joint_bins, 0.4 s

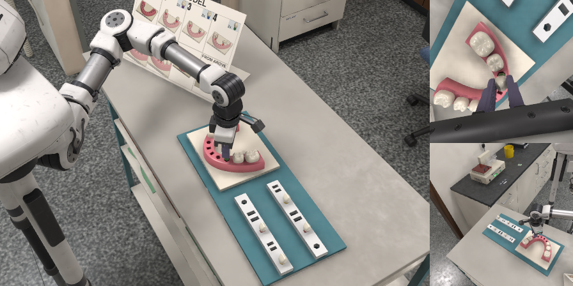R joints -29 105 86 117 75 87 -32, 607 -219 95, 0 1 -100, -83 -56 0, 20. Torso joints 634. Base. Camera -6 -826 1121, 45 48 -76, 72 -70 -1

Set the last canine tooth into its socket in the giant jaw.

128 126 132 129 132 125 127 39 128 128 128 128
